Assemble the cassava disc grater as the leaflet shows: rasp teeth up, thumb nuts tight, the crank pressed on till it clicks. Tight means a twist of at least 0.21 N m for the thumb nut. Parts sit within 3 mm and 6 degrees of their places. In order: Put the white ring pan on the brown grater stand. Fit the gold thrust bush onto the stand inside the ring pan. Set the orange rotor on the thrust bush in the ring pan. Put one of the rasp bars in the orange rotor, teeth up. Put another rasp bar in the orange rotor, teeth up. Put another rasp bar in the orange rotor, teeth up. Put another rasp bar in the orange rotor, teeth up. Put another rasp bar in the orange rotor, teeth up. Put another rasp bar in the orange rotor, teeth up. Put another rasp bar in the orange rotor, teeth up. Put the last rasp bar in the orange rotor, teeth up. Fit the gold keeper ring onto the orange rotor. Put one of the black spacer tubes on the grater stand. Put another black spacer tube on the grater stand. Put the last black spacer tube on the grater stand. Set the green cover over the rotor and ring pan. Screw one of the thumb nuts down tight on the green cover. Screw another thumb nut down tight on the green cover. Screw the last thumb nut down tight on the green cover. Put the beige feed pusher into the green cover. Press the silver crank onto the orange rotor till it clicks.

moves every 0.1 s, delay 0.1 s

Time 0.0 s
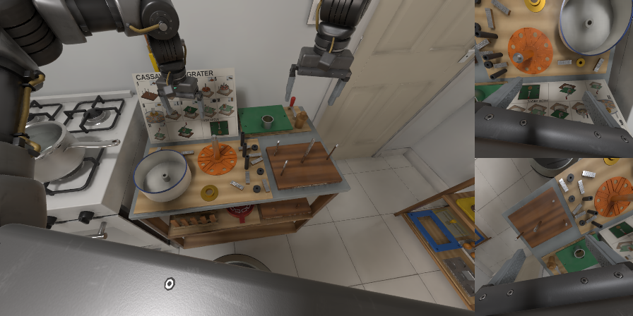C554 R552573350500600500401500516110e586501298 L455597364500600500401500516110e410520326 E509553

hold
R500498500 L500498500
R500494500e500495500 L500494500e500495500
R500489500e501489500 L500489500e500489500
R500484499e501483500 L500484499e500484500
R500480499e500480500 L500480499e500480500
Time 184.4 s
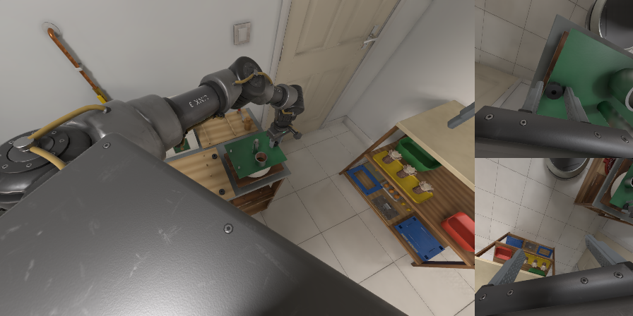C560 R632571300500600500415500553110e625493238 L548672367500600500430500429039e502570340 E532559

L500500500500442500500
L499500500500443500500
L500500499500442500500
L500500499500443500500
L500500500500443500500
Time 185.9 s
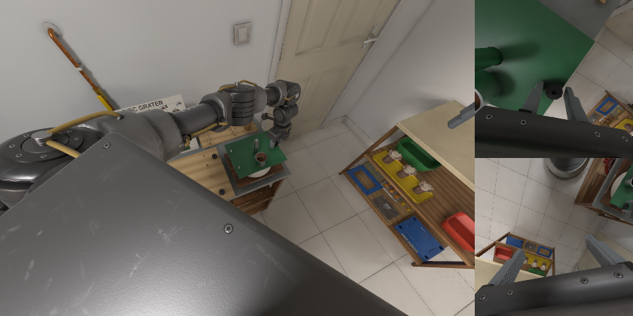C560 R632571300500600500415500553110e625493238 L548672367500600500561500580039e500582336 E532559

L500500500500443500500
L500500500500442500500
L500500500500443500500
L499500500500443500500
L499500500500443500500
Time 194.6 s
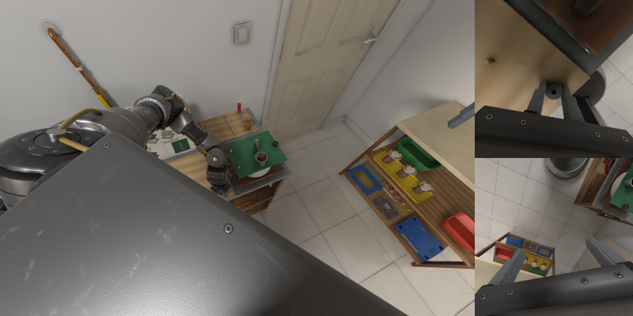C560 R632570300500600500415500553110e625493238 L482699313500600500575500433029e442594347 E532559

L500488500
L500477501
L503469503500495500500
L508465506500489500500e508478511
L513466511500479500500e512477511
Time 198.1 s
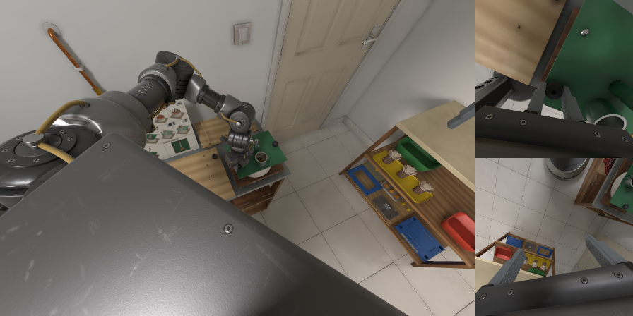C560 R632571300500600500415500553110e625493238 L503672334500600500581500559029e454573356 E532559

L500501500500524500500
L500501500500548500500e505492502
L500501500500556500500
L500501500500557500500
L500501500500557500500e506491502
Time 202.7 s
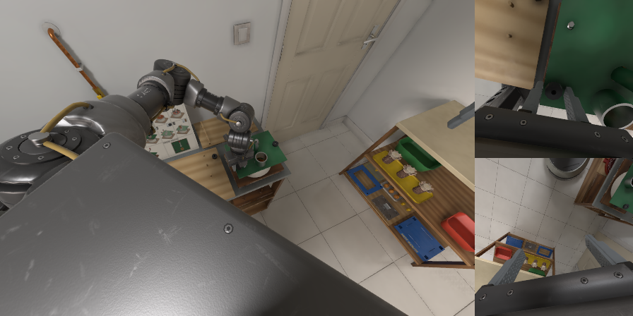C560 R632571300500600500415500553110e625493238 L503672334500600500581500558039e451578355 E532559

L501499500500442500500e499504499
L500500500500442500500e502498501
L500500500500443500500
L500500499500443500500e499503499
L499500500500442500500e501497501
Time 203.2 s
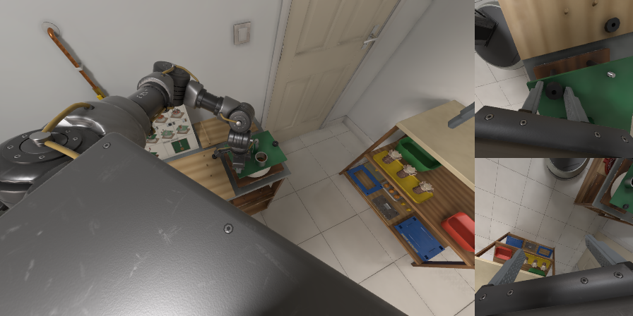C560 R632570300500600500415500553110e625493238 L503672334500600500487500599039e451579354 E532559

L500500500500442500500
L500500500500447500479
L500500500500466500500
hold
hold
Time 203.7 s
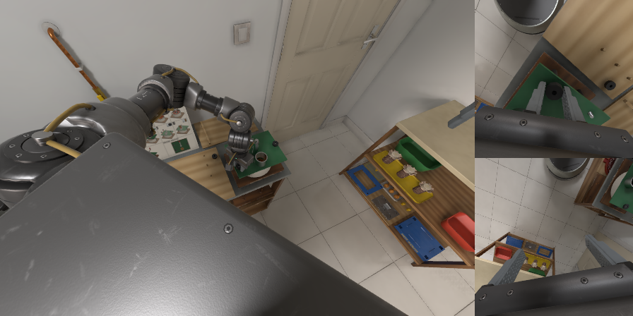C560 R632570300500600500415500553110e625493238 L503672334500600501424500564029e451580354 E532559

L500500499500504500500e501495502
L500500499500524500500
L500500499499547500500
L500500499499557500500
L500500499500559500500
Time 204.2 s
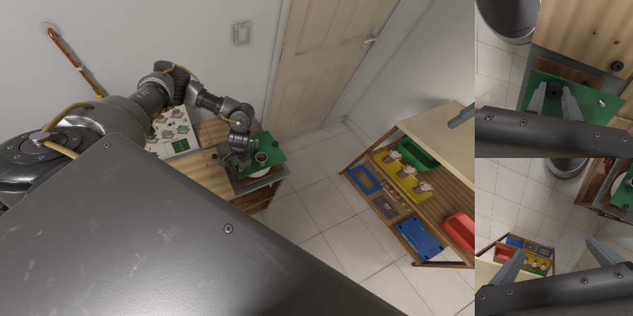C560 R632571300500600500415500553110e625493238 L503672334500600500471500596029e452578355 E532559

L500500499500559500500e506490503
L500500500500558500500
L500500500500558500500
L500500500500559500500
L500500500500559500500e507490502
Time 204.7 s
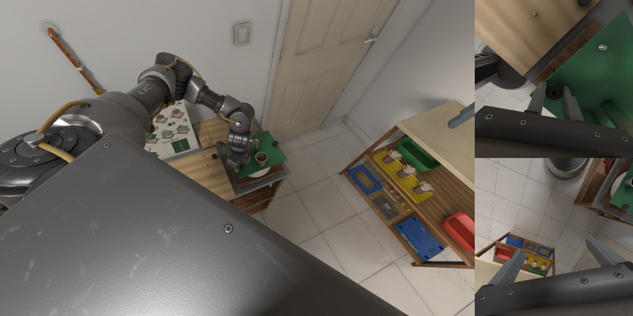C560 R632570300500600500415500553110e625493238 L503672334500600500572500569029e454573356 E532559

L500500500500559500500
L500500500500559500500
L500500500500558500500e507490502
L500500500500558500500
L500500500501559500500
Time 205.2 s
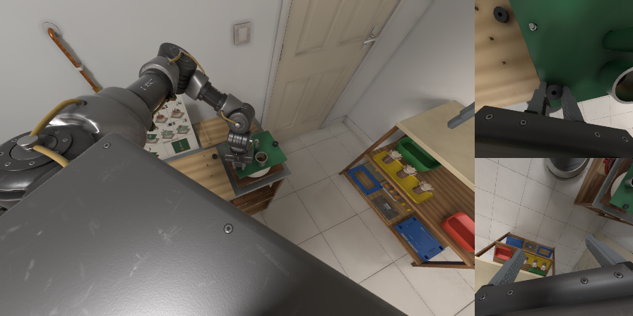C560 R632570300500600500415500553110e625493238 L503672334500600500594500466029e458568357 E532559

L500500500501558500500
L501500500500558500500e510489501
L501500500500559500500e508493500
L500500500500558500500e502498500
L500500500500558500500
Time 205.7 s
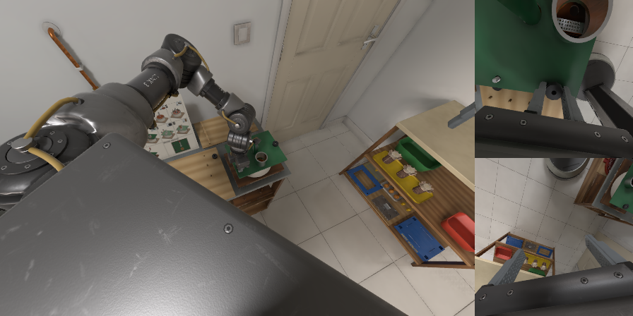C560 R632570300500600500415500553110e625493238 L503672334500600500512500401029e461564358 E532559

L501500500501558500500e500501500
L501500500501559500500
L501500500500558500500e502499500
L501500500500558500500e498502500
L501500500500559500500
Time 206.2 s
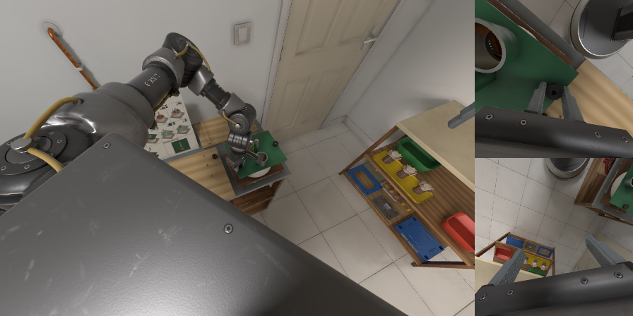C560 R632570300500600500415500553110e625493238 L503672334500600500417500444029e461564358 E532559

L501500500500558500500
L500500500500555500500
L500500500500535500500
hold
hold
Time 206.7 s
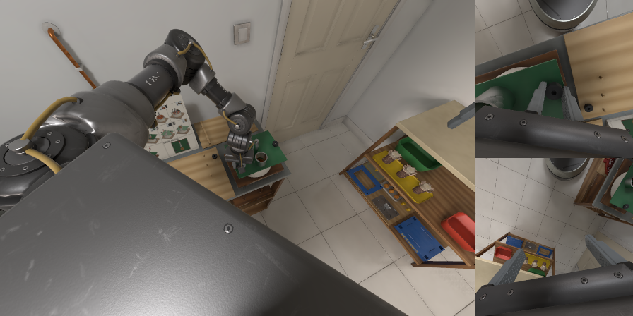C560 R632571300500600500415500553110e625493238 L503672334500600500401500515029e463562358 E532559

L500500500500500500500
L500500500500500500514
L500500500500500500511
hold
hold
L500500500500496500500
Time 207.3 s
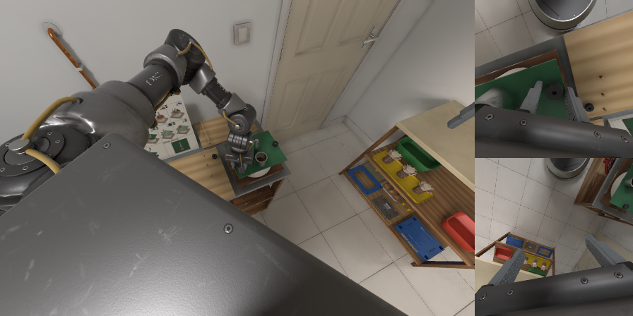C560 R632571300500600500415500553110e625493238 L503672334500600500401500515040e463562358 E532559

L500500500500476500500
L500500500500454500500
L499500499500445500500
L500500499500443500500e493507500
L500500499500442500500
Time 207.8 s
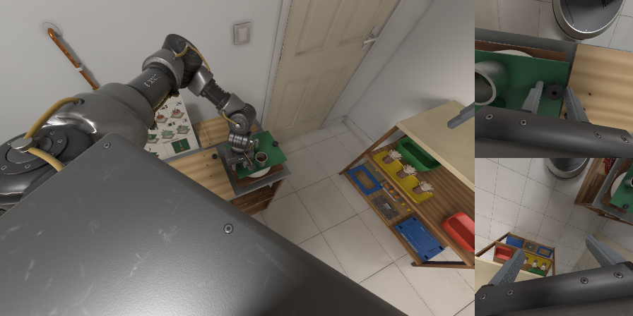C560 R632571300500600500415500553110e625493238 L503672334500600500413500450040e460565357 E532559

L500500500500442500500
L499500500500442500500
L500500500501442500500
L500500500501443500500
L500500500500442500500e495506499
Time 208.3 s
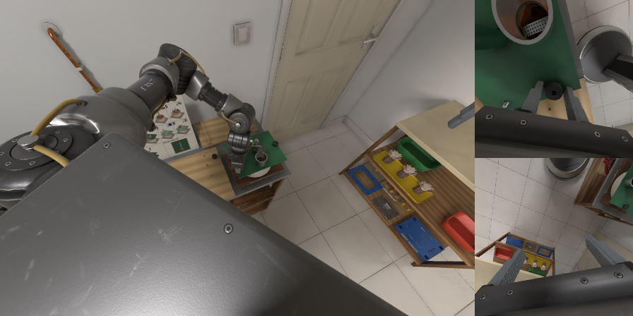C560 R632570300500600500415500553110e625493238 L503672334500600500505500400040e456571357 E532559

L500500500500443500500
L501500500500442500500
L500500499500442500500
L499500499500442500500
L499500500500443500500e496507498
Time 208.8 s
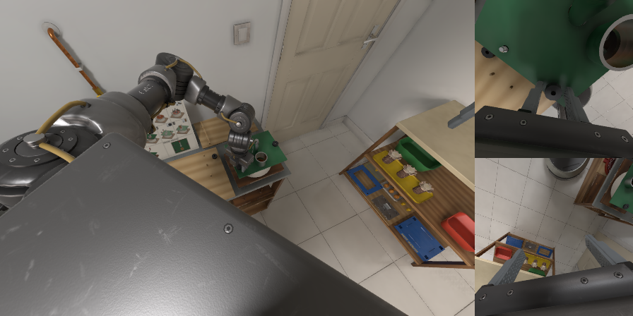C560 R632570300500600500415500553110e625493238 L503672334500600500591500457040e453576355 E532559

L500500500500443500500
L501500500500442500500
L500500499500442500500
L500500500500442500500e499505498
L499500500500442501500e503496501
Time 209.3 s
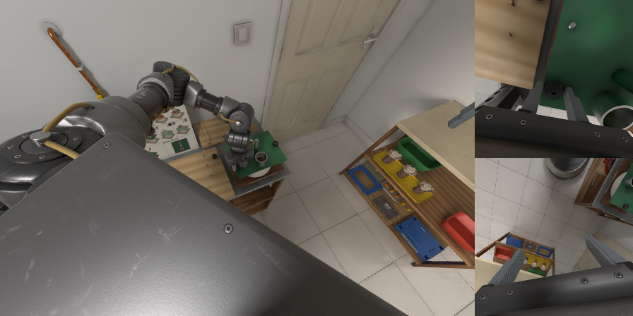C560 R632570300500600500415500553110e625493238 L503672334500600500580500560040e450579354 E532559

L500500500500443500500
L500500500500443500500e499503499
L500500500500442500500e502498501
L501499500500442500500
L500500499500443500500e499503499
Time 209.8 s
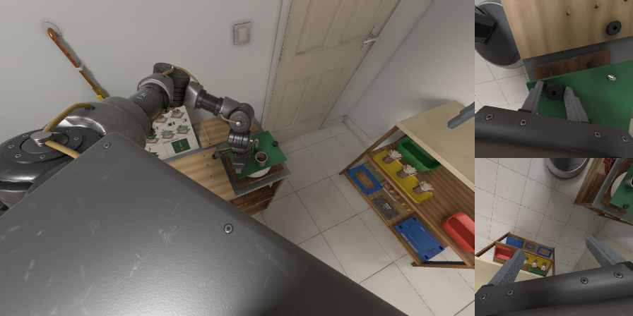C560 R632570300500600500415500553110e625493238 L503672334500600500483500599040e451579354 E532559

L499500500500447500479
L500499500500467500500
L499500500500488500500
hold
L500500499500504500500
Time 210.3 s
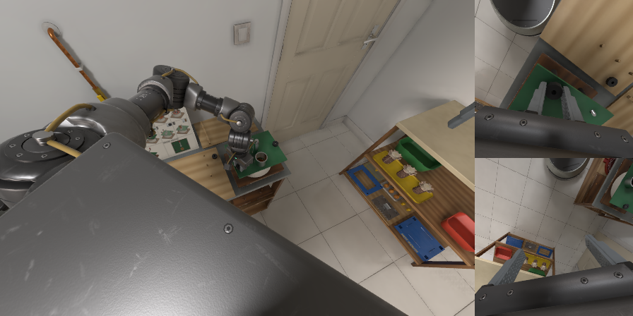C560 R632570300500600500415500553110e625493238 L503672334500600500429500570028e450581354 E532559

L500500499500525500500
L500500499499546500500
L500500499499556500500e505491503
L500500499500557500500
L500500499500557500500
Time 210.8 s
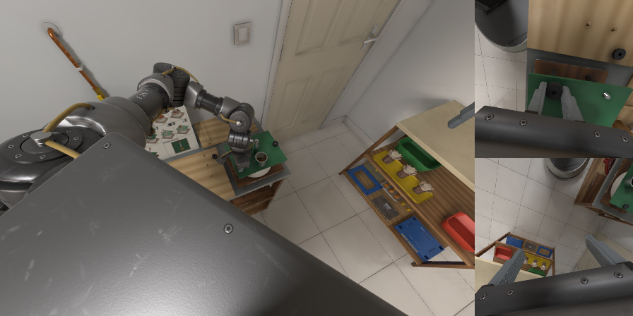C560 R632570300500600500415500553110e625493238 L503672334500600500489500599028e452577355 E532559

L500501500500558500500e505490503
L500501500500559500500
L500501500500558501500
L500501500500557500500
L500501500500557500500
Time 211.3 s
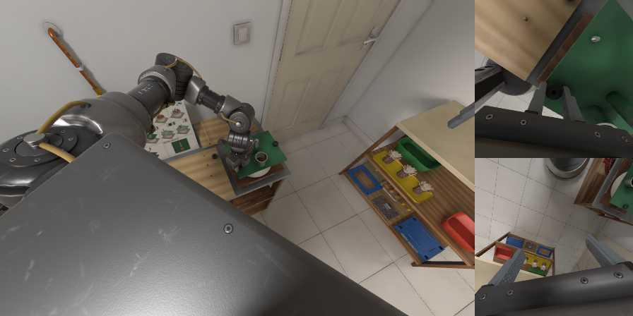C560 R632570300500600500415500553110e625493238 L503672334500600500583500556028e454573356 E532559

L500501500500558500500e507490502
L500501500500558500500
L500501500500558500500
L500501500500557500500
L500501500500558500500e507490502
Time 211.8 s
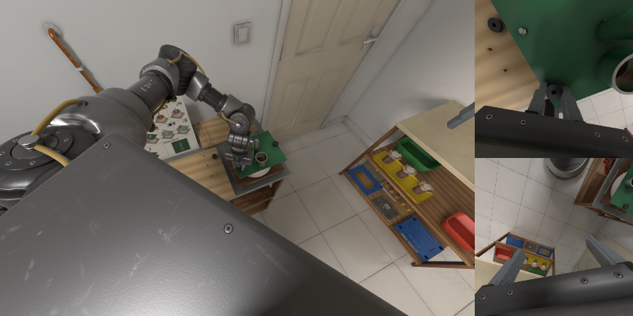C560 R632571300500600500415500553110e625493238 L503672334500600500588500453027e458569357 E532559

L500501500500558500500
L501501500500558500500
L501501500500558500500
L501501500500558500500e503498500
L501501500500557500500
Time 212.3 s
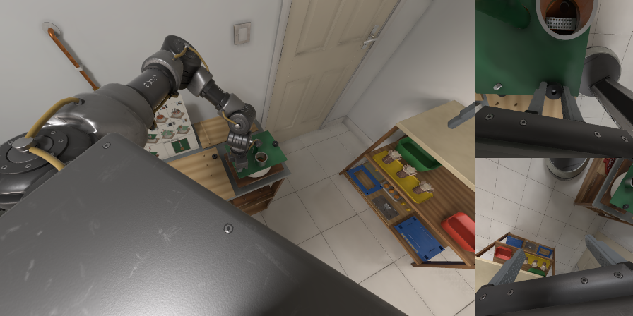C560 R632570300500600500415500553110e625493238 L503672334500600500499500400027e461564358 E532559

L501501500500557500500e500501500
L501501500500557500500
L501501500500558500500
L501501499500557500500
L501501499500557500500
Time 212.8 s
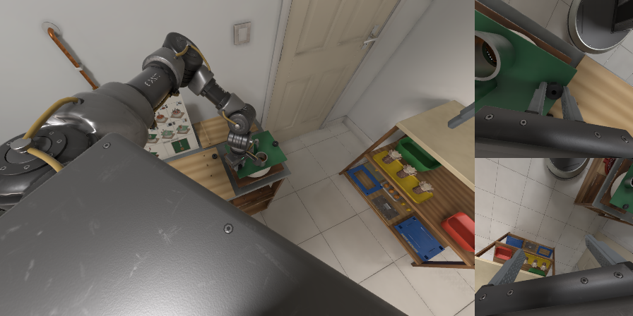C560 R632570300500600500415500553110e625493238 L503672334500600500411500454027e463562358 E532559

L501501499500554500500
L500501499500534500500
hold
hold
L500500499500500500500
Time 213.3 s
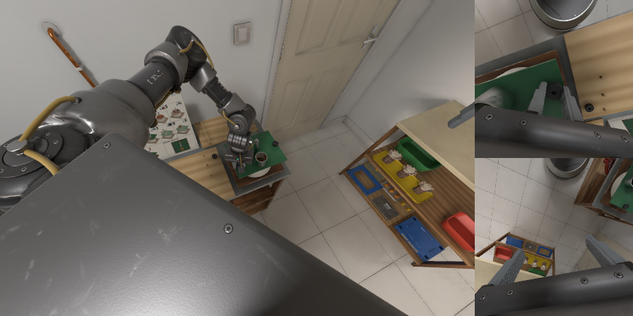C560 R632570300500600500415500553110e625493238 L503672334500600501401500515027e465560358 E532559

L500500500
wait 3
L500500500500500500515
L500500500500500500512
hold
hold
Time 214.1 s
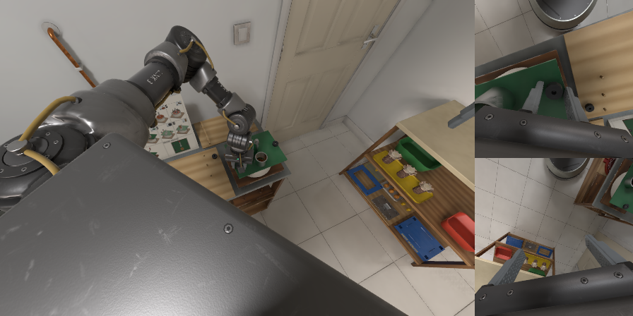C560 R632570300500600500415500553110e625493238 L503672334500600500401500515039e464560358 E532559

L500500500500498500500
L500500499500480500500
L500500499500458500500
L500500500500446500500
L499500500500442500500
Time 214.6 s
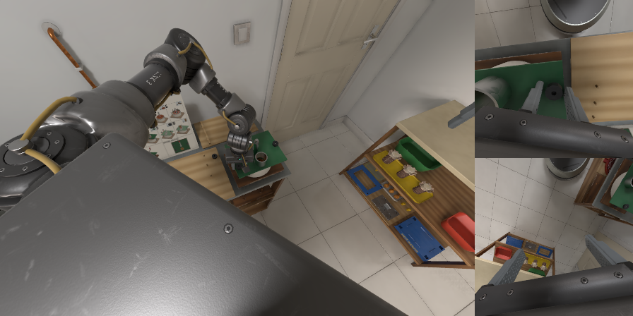C560 R632570300500600500415500553110e625493238 L503672334500600500404500474039e462563358 E532559

L500501500500442500500e494509499
L500501500500443500500
L500500500500443500500
L500499499500442500500
L500500499500443500500
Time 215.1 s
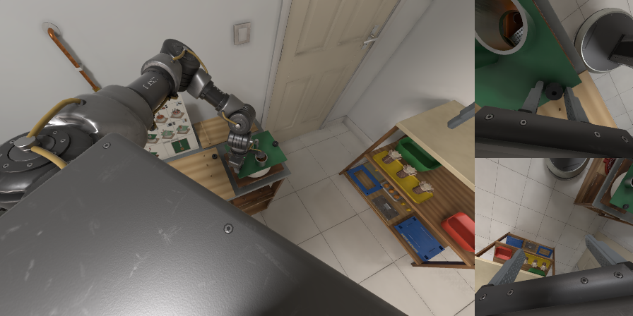C560 R632571300500600500415500553110e625493238 L503673334500600500479500402039e458568357 E532559

L500500500500442500500e494507499
L500500500500443500500
L500500500501443500500
L499500500501442500500
L500500500500443500500e496508498
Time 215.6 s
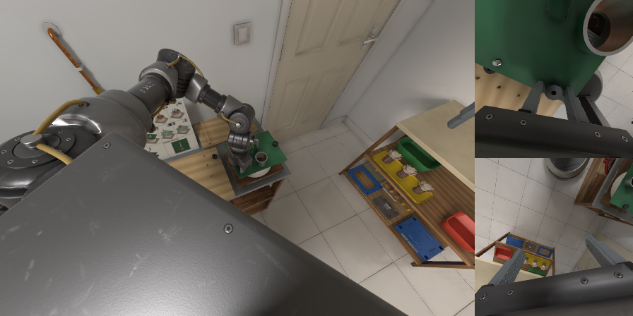C560 R632571300500600500415500553110e625493238 L503673334500600500577500436039e454574356 E532559

L500500499500443500500
L500500500500442500500
L500500500500442500500
L500500500500442500500e497506498
L500500500500443500500
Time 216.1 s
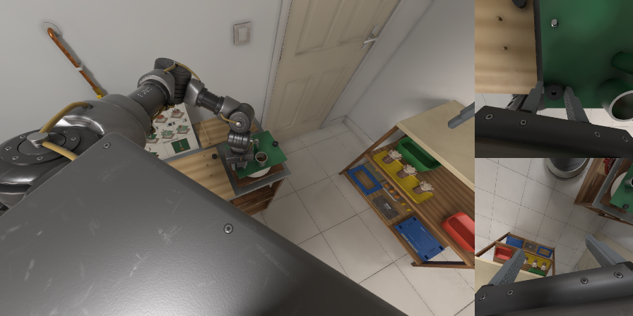C560 R632570300500600500415500553110e625493238 L503672334500600500592500538039e452578355 E532559

L500500500500443500500
L500500500500443500500e500502499
L500500500500443500500e502497501
L501499500500442500500
L500500499500443500500e500503499
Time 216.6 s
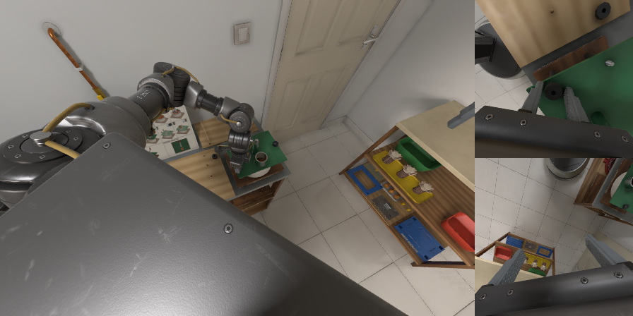C560 R632571300500600500415500553110e625493238 L503672334500600500509500600039e451580354 E532559

L500500500500443500500e502497501
L500500500500444500479
L500500500500461500500
hold
hold
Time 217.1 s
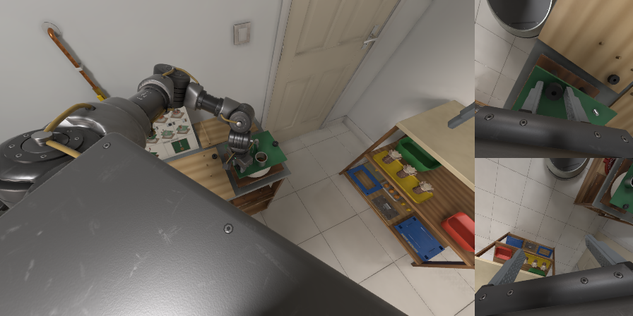C560 R632570300500600500415500553110e625493238 L503672334500600500429500570029e451580354 E532559

L500500499500500500500
hold
L500500499500502500500
L500500499500520500500e502495502
L500500499500542500500
L500500500500554500500
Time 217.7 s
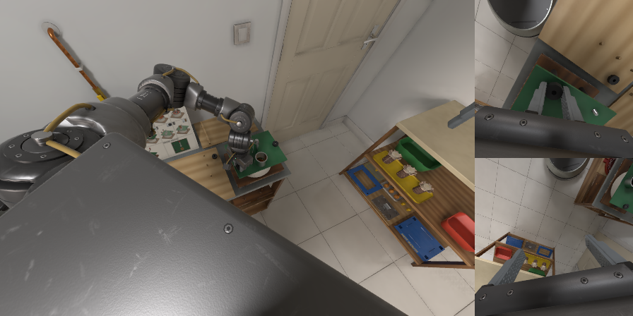C560 R632570300500600500415500553110e625493238 L503672334500600500445500584027e452579354 E532559

L500500500500557500500e504491503
L500500500500558500500
L500500500500557500500
L500500500500557500500
L500500500500558500500e507490502
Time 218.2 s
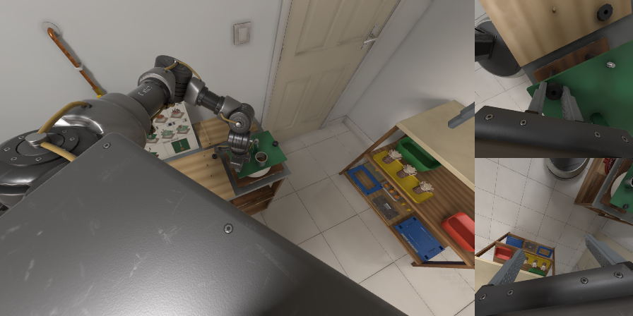C560 R632570300500600500415500553110e625493238 L503672334500600500547500588027e453574356 E532559

L500500500500558500500
L500500500500557501500
L500500500500558501500e508491502
L500500500500558500500
L500500500500558500500e508489502
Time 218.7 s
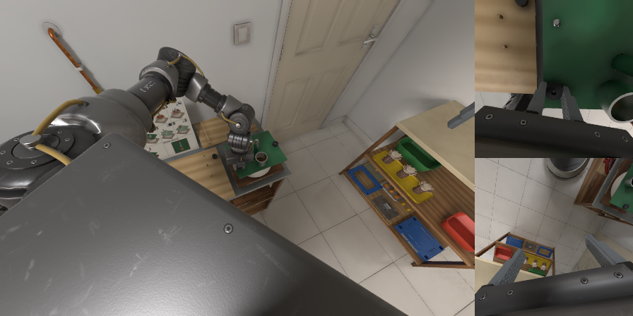C560 R632570300500600500415500553110e625493238 L503673334500600500600500498027e457569357 E532559

L500500500500557500500
L500500500500558500500
L500500500500557500500
L500500500500557500500
L500500500500557500500e502498500
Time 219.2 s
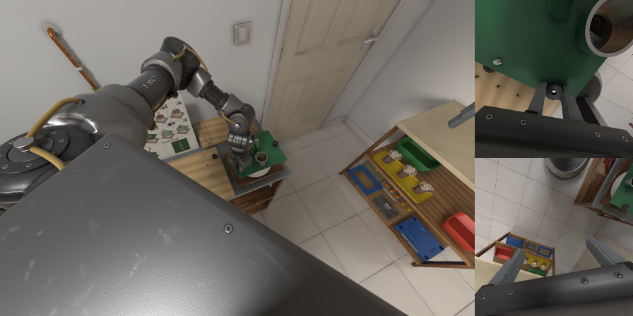C560 R632570300500600500415500553110e625493238 L503672334500600500545500411027e461564358 E532559

L500500500500558500500
L500500500500558500500e500500500
L500500500500558500500
L500500500500558500500e500500500
L500500500500558500500e498502500
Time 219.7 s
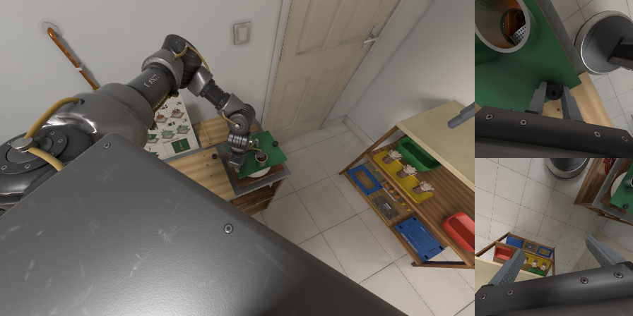C560 R632570300500600500415500553110e625493238 L503673334500600500442500419027e461564358 E532559

L500500500500558500500
L500500500500558500500
L500500500500557500500
L500500500500538500500
L500500500500515500500
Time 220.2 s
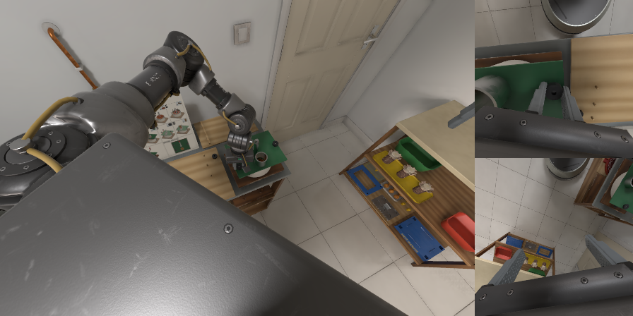C560 R632570300500600500415500553110e625493238 L503673334500600500400500510027e463562358 E532559

L500500500500503500500
hold
L500500500500500500515
L500500500500500500512
hold
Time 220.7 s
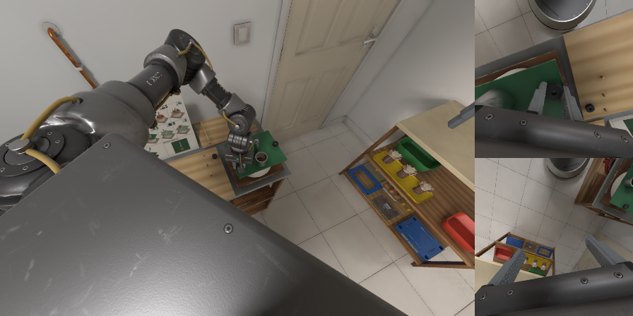C560 R632570300500600500415500553110e625493238 L503673334500600500401500516027e463562358 E532559

hold
L500500500500498500500
L500500499500480500500
L500500499500457500500
L499500500500445500500
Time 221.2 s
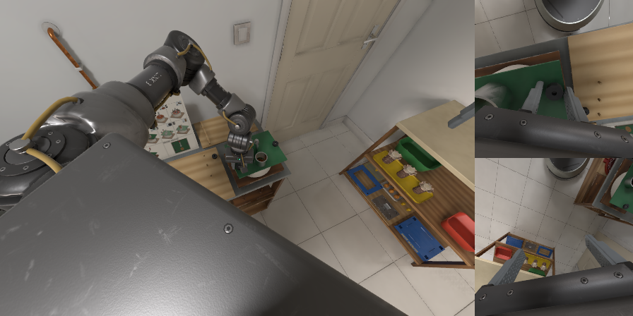C560 R632570300500600500415500553110e625493238 L503673334500600500401500484039e462564358 E532559

L500500500501444500500e495508499
L500500500500443500500
L500500500500442500500
L500500500500442500500
L500500500500443500500
